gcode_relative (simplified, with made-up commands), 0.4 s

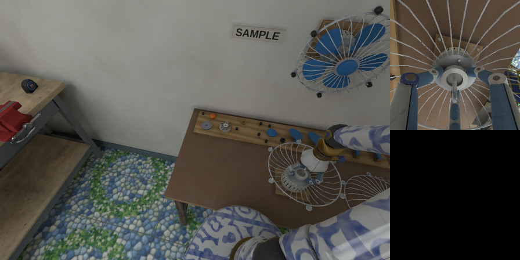R 424 -183 867, 0 0 -100, -96 28 0, 50, tips 0 -33 146, 28 17 146, -28 16 147. Base. Camera 14 168 1548, 61 14 -78, 23 -97 0

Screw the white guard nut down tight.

G91 G1 X0.3 Y0.1 Z0.5 A-0.1 B-0.1 C-31.8 S29.2
M100 (thumb) 0.0 25.2 -11.5
M100 (index) -31.1 -18.1 -18.9
M100 (middle) 31.4 -18.6 -19.3
